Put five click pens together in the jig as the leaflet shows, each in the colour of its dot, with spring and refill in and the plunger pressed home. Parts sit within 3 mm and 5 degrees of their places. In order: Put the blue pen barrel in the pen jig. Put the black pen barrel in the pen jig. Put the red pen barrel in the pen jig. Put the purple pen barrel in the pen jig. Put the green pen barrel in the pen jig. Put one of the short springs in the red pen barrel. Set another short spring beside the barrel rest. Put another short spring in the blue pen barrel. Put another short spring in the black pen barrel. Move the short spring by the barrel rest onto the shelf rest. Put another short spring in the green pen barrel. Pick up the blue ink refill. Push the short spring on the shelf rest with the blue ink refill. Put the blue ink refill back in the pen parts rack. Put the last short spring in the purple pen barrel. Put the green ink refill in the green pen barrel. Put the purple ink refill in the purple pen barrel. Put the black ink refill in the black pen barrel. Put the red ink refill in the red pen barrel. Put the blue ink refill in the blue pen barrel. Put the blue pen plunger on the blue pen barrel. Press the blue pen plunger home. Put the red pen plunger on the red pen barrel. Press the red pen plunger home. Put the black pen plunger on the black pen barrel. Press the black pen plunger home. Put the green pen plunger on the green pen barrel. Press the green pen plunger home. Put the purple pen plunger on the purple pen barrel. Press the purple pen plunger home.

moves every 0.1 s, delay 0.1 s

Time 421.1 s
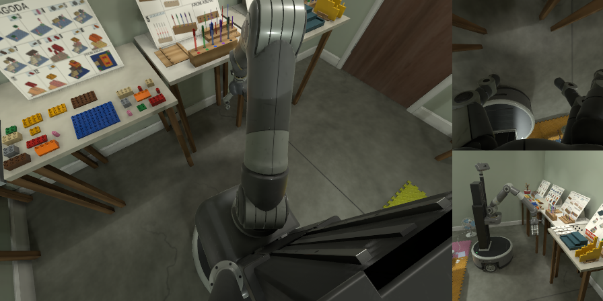C559 R519675429507599513594489533111t500432676i530624657m500566678r470622659e523545343 E475560

R500479500e500481499
R500477500e500479498
R500476500e500478498
R500476500e500478499
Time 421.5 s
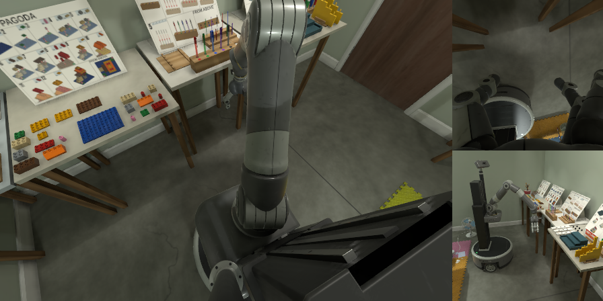C559 R519673429507599513594489533111t500432676i530624657m500566678r470622659e523544343 E475560

R500477500e500478499
R500480500e500480500
R500481500e500481500
R500482500e500481501
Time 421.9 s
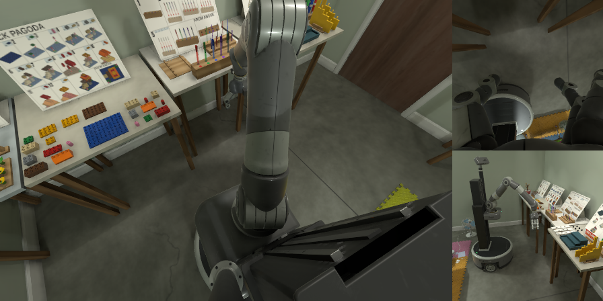C559 R519673429507599513594489533111t500432676i530624657m500566678r470622659e523544343 E475560

R500481500e500480501
R500480500e500479500
R500478500e500479500
R500479500e500479500
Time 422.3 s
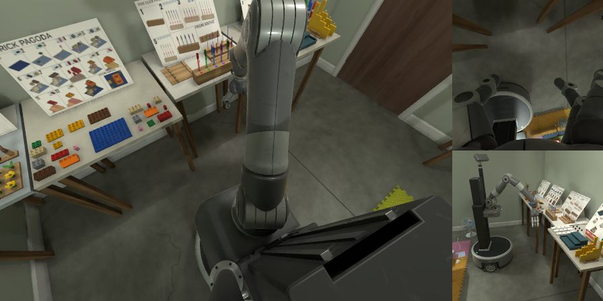C559 R519673429507599513594489533111t500432676i530624657m500566678r470622659e523543343 E475560

R500479500e500479500
R500480500e500480500
R500480500e500480500
R500479500e500480500
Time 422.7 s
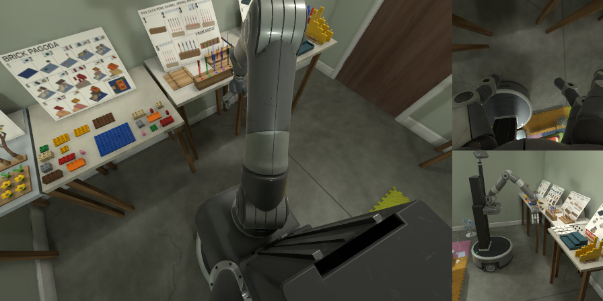C559 R519673429507599513594489533111t500432676i530624657m500566678r470622659e523544343 E475560

R500479500e500479500
R500480500e500479500
R500481500e500480501
R500479500e500479500
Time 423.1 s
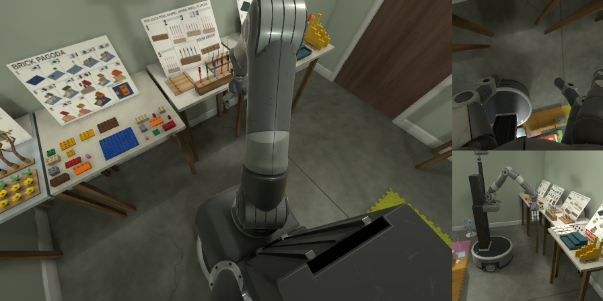C559 R519673429507599513594489533111t500432676i530624657m500566678r470622659e523544343 E475560

R500479500e500479500
R500478500e500479499
R500479500e500480499
R500480500e500480500
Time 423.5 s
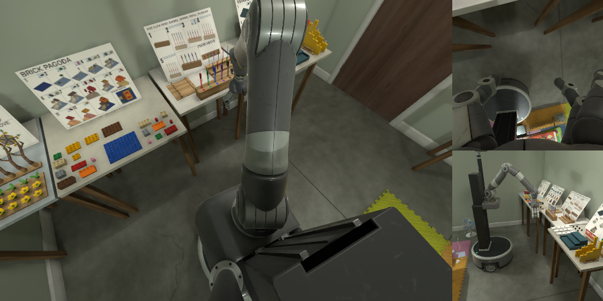C559 R519673429507599513594489533111t500432676i530624657m500566678r470622659e523544343 E475560

R500481500e500480501
R500480500e500480500
R500480500e500480500
R500480500e500480500
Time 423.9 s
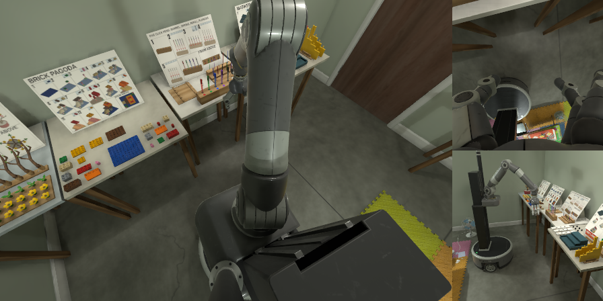C559 R519673429507599513594489533111t500432676i530624657m500566678r470622659e523544343 E475560

R500480500e500480500
R500480500e500480500
R500479500e500479500
R500479500e500479500
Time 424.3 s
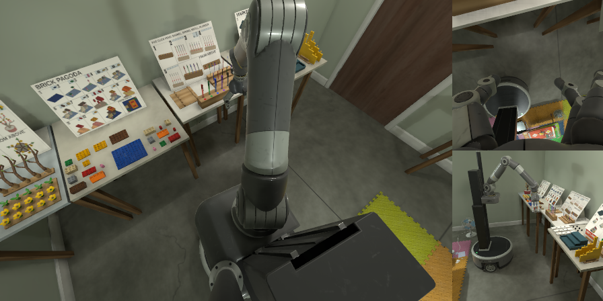C559 R519673429507599513594489533111t500432676i530624657m500566678r470622659e523544343 E475560

R500479500e500479500
R500480500e500479500
R500480500e500479500
R500479500e500479500
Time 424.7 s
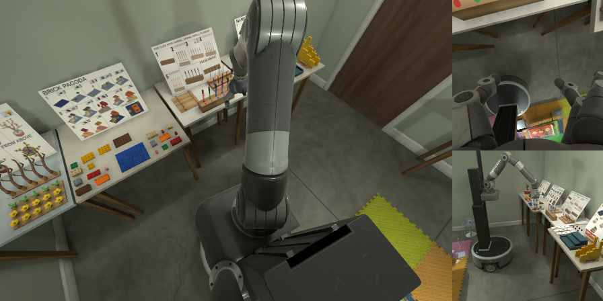C559 R519673429507599513594489533111t500432676i530624657m500566678r470622659e523544343 E475560

R500478500e500479499
R500479500e500480500
R500482500e500481501
R500486500e501482503
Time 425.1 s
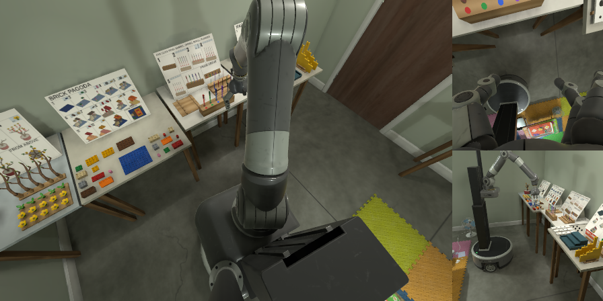C559 R519673429507599513594489533111t500432676i530624657m500566678r470622659e523544343 E475560

R500489500e500486502
R500492500e500491501
R500495500e500495500
hold
